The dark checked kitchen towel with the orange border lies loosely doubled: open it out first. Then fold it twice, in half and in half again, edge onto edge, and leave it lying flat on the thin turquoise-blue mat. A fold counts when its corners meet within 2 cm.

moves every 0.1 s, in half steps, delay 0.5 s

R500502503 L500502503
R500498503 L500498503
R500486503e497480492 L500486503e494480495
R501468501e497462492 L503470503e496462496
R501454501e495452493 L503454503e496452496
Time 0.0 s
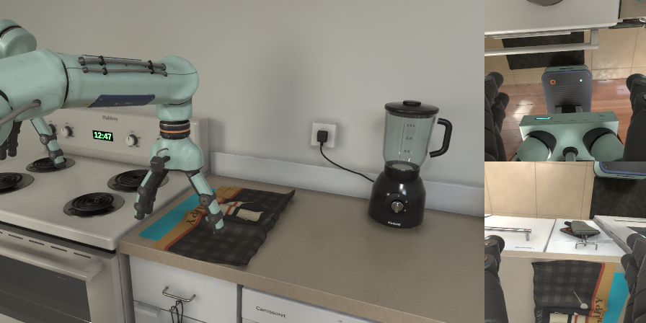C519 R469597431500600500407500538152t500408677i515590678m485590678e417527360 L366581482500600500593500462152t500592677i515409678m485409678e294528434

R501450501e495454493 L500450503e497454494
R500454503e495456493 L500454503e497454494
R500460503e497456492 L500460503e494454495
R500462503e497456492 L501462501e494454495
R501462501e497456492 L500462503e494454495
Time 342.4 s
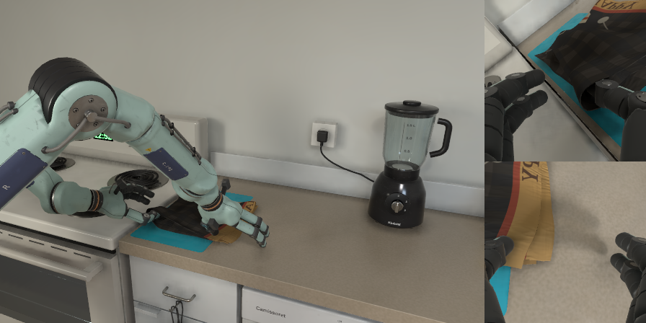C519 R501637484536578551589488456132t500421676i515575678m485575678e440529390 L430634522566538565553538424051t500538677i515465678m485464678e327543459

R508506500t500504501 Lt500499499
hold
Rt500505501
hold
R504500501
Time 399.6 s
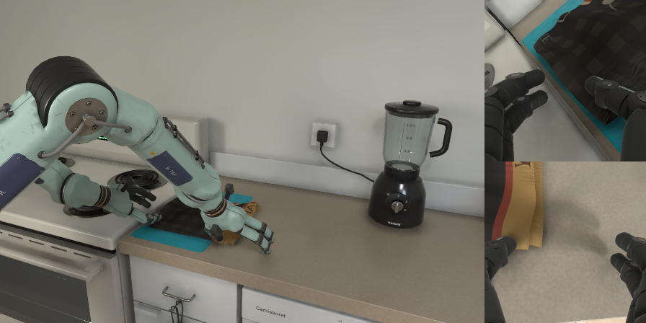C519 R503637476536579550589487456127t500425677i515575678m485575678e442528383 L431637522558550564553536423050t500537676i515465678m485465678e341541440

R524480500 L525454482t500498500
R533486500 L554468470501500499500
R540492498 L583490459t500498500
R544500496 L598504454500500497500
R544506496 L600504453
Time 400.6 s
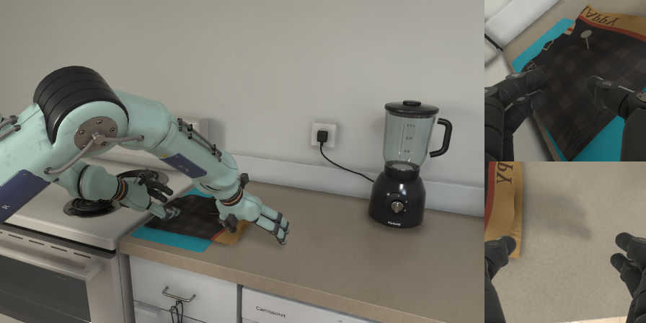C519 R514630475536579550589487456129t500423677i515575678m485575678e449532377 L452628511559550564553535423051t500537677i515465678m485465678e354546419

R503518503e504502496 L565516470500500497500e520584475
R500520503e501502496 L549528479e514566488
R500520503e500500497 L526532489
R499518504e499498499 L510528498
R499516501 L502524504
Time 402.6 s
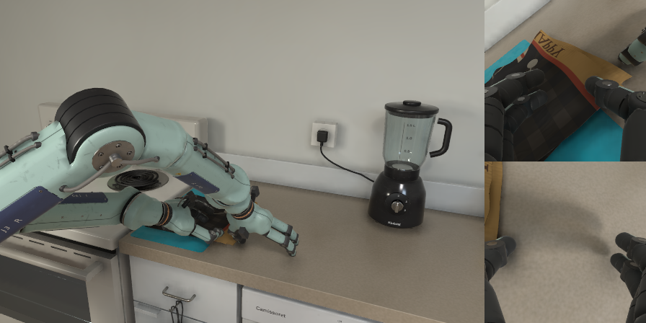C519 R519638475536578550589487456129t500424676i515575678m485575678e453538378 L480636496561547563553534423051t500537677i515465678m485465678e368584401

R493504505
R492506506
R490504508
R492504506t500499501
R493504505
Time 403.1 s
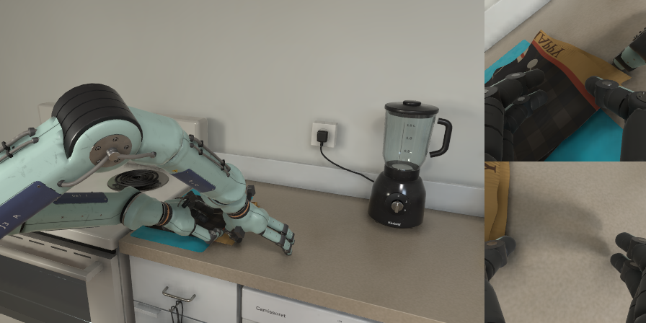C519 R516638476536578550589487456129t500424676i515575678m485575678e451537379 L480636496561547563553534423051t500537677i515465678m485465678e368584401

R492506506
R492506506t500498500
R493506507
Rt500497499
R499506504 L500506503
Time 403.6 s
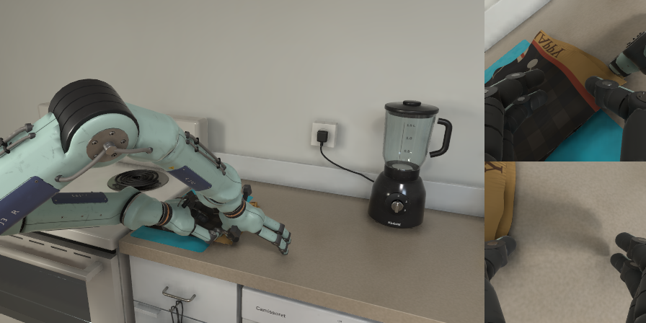C519 R514638477536578550589487456128t500424677i515575678m485575678e450535380 L480636496561547563553534423051t500537677i515465678m485465678e368584401

L500510503
L503510503
Rt500498499 L503502503
L500488503
L493478507
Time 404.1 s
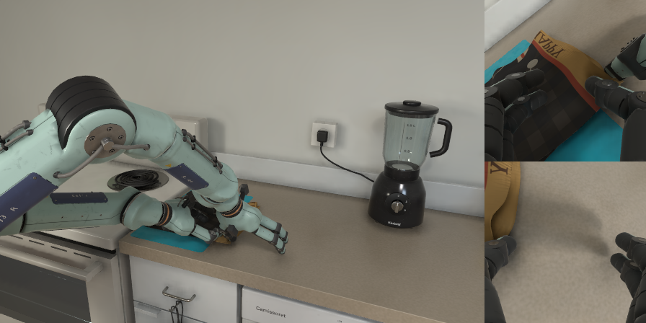C519 R512638478536578551589488456129t500424677i515575678m485575678e449534381 L480636496561547563553534423050t500537677i515465678m485465678e368584401

L485474513
L473482521500500500500
L463492529
L467508524
L481518515
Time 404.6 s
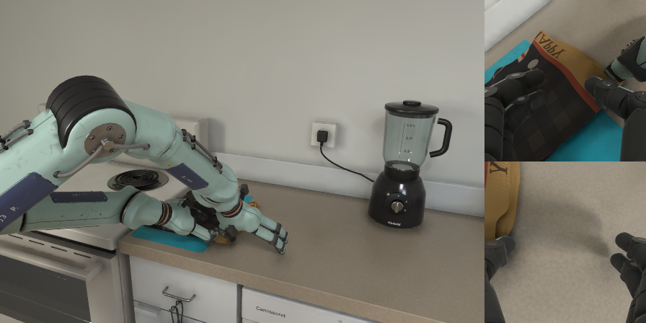C519 R512638478536578550589488456130t500423676i515575678m485575678e449534381 L480634496562547563553534423050t500537677i515465678m485465678e368584401

Rt500499500 L493524505
L499524501
L500522503
L502520504
Rt500500501 L502514504
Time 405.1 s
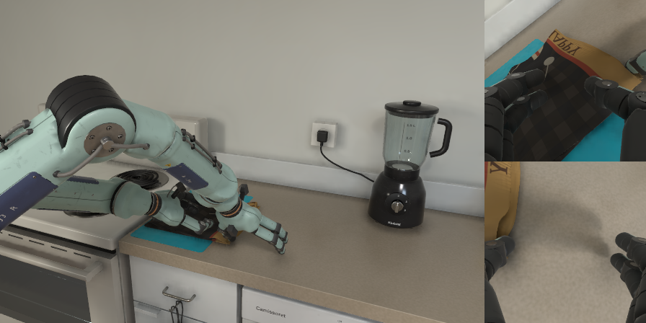C519 R512638478536578550589487456130t500423676i515575678m485575678e449534382 L472632502562547563553534423050t500537677i515465678m485465678e366571404

Rt500501500
hold
hold
hold
R504502501
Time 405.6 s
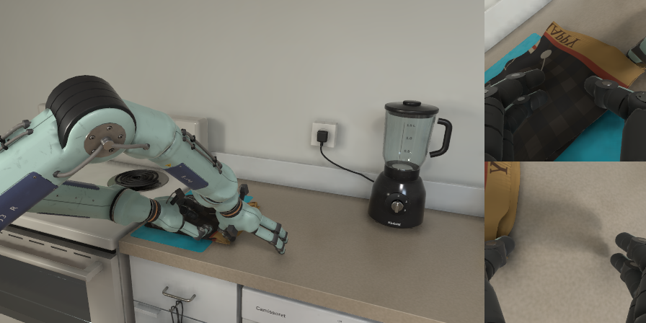C519 R512638478536578550589487456130t500422676i515575678m485575678e449534381 L472636502562547563553535423050t500537677i515465678m485465678e366572405

R504498501
R507490501
R507480501
R509472502
R509466505
R509466505
R506470505 L500502503
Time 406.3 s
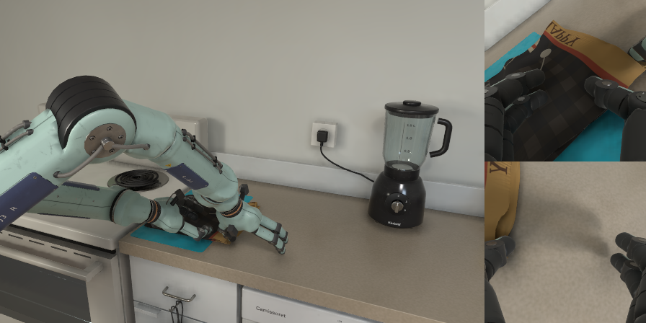C519 R512638478536579550589487456129t500423676i515575678m485575678e449534381 L472637502562547563553534423050t500537677i515465678m485465678e366572405

R502478507 L499494501
R498480511 L500486500
R492480515 L499476499
R488476516 L494470495
R483478519 L476472479
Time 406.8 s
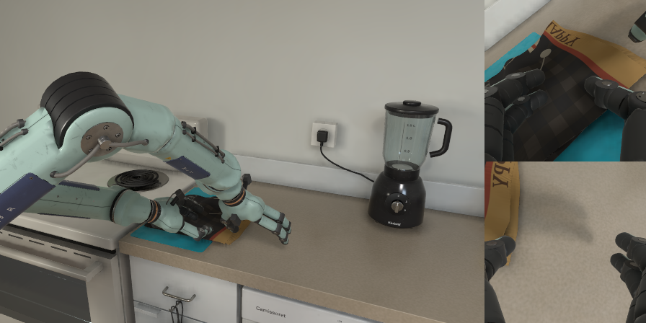C519 R514630478536578550589487456129t500423676i515575678m485575678e448533378 L472637502562547563553534423050t500537677i515465678m485465678e366572405

R476478521e484482497 L457478461
R468482520e481480497 L445484447
R464486519e479476500 L441492443
R464492519e479478502 L444496446
R470496516 L453498457
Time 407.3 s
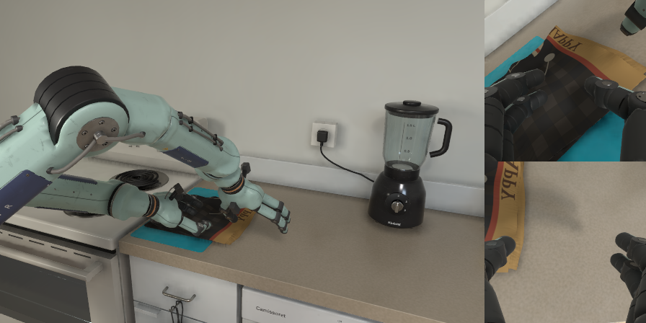C519 R513623480536578550589487456129t500423676i515575678m485575678e447531378 L471632501562547563553534423050t500537677i515465678m485465678e365568404

R481500509 L473500476
L491502495
L500506503
hold
R500502503
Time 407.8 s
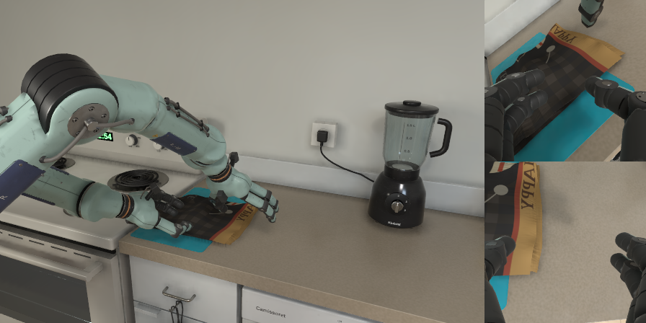C519 R505618485537578550589487456129t500423676i515575678m485575678e443527380 L457627488562546563553534423050t500537677i515465678m485465678e357547397

hold
R502502507 L503504500
R504494522503500497500 L511510491504504496500
R506484541506500497500 L520516481507508490500
R510474558507500495500 L527522473508510485500
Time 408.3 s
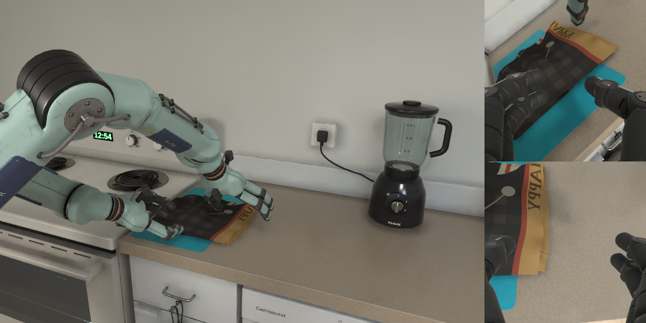C519 R502618486536578550589487456129t500423676i515575678m485575678e441526380 L454626485562547563553534423050t500537677i515465678m485465678e356543395

R512470567508500494500 L532522464510510482500
R515468570510500492500 L535524461513510482500
R515466570510500492500 L536524460513512482500
R515468570510500492500 L536524463513512482500
R513470569511502494500 L534524463512510481500
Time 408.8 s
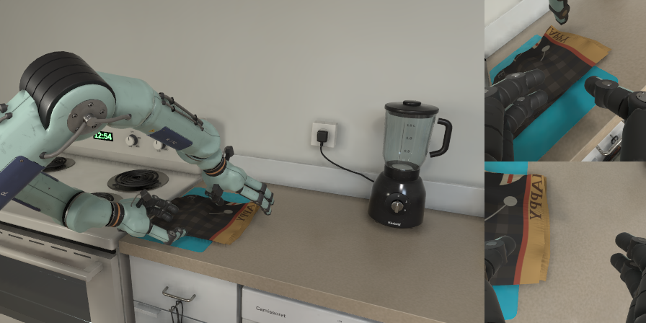C519 R503614493538576553589486456129t500423676i515575678m485575678e441527384 L458629481567540562552534422050t500537677i515465678m485465678e356544398

R512472562510502495500 L530524467512508484500
R510478552508500494500 L526520472509508487500
R506488532 L516512485507504493500
Re501498496 L506506497
hold
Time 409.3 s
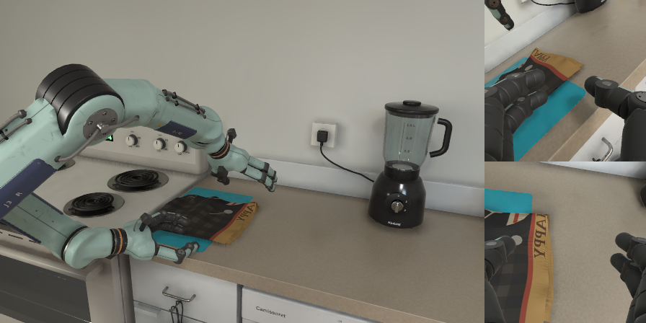C519 R507605511542569559588485454129t500423676i515575678m485575678e441533395 L467634470577522559550535421050t500537677i515465678m485465678e361555397

hold
hold
hold
R490494493499500501500t500498501i500502500m500502500 L489488501499498501500t500502500i500498500m500498500e492478482
R478484485497498503500t500495501i500506500m500506500 L477472498497496506500t500505500i500495500m500495500e483456474
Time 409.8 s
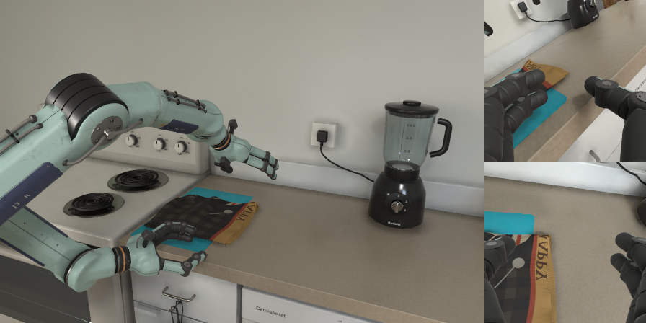C519 R508601518544566561587485454129t500423676i515575678m485575678e441535399 L470636466580514558550536421050t500537677i515465678m485465678e364561396

R468472479497498503500t500492500i500509500m500509500 L466458496496494507500t500508500i500491500m500492500e475438472
R462472476496498504500t500490500i500510500m500510500 L459456495496492510500t500510500i500489500m500489500
R461472475496498507500t500491500i500509500m500510500 L455454497496492510500t500511500i500489500m500488500
R461470475496496507500t500493500i500506500m500506500 L449454500496492510500t500512500i500489500m500488500
R462470474496496504500t500497500 L439458504495494509500t500512500i500488500m500488500
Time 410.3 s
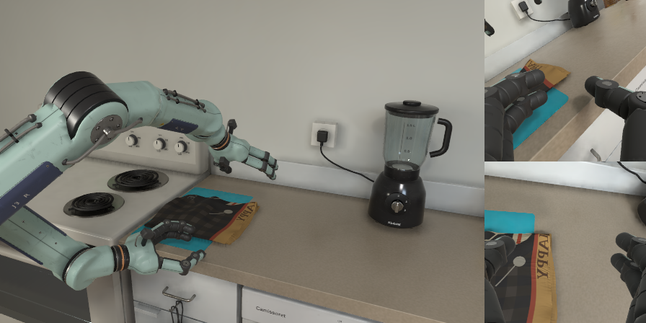C519 R506600516543567561588485454134t500421677i515577678m485577678e440533396 L468633466579516559550537422054t500539677i515463678m485463678e362557394

R461472475495498506500 L432464509495494509500t500512500i500488500m500489500
R459470474495498506500 L427468512496494507500t500511500i500488500m500489500
R459470474495496506500 L423470514495496506500t500511500i500489500m500489500e450438495
R462470474497496506500 L421472515495498506500t500511500i500489500m500488500
R461470475497498506500 L420474517495496506500t500511500i500489500m500488500
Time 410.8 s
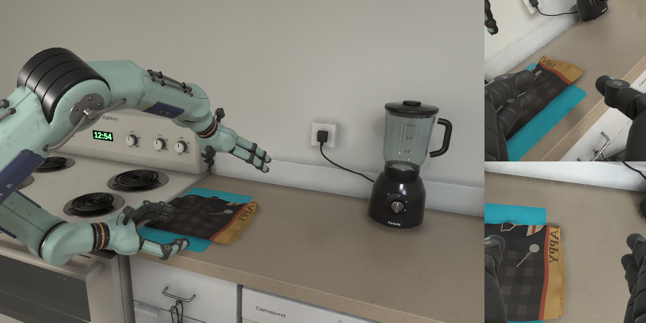C519 R496591508539570560589488457152t500408677i515591678m485591678e436524388 L455620465574524563552538424087t500555677i515447678m485446678e353539389

R461470475495498506500 L420474517496496507500t500511500i500488500m500488500
R461470475495496506500 L421474515496496507500t500513500i500488500m500489500
R461472475496496507500 L421474515496496504500t500513500i500489500m500489500
R463474475 L423474514496498504500t500511500i500489500m500489500
R466474478496498504500 L430476515496498504500m500492500
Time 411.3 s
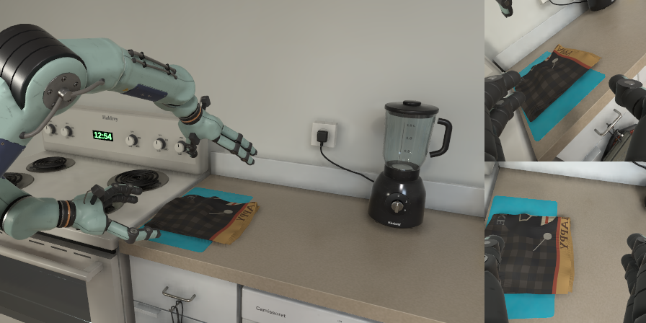C519 R485583501534573559591490459152t500408677i515591678m485591678e431516379 L434612468570531564552538424122t500573677i515429679m485429678e340523391

R469478483496498504500 L444480514496498504500i500496500
R485490492 L468492509t500501500
R499500499
hold
L503502503500498500500
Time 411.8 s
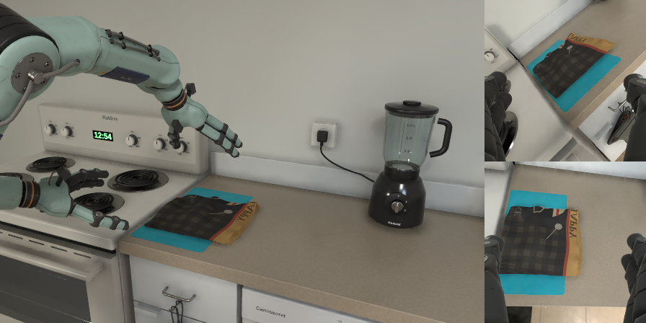C519 R474575493530577557592493461152t500408677i515591678m485591678e426511372 L414605471568536564552538424152t500591677i515410678m485410678e324509395

hold
hold
R500504503
hold
hold
